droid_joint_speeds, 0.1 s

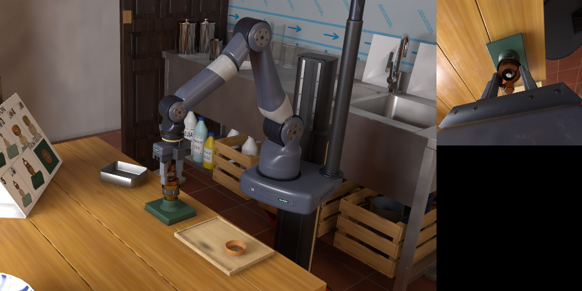R joints 21 32 90 0 58 -98, 469 -159 120, 0 0 -100, -97 23 0, 45. Torso joints 463. Camera 1556 733 786, -77 -52 -36, -57 82 6

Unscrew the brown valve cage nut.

[0.00, -0.02, 0.03, 0.01, -0.05, -2.05, 0.67, 0.000]
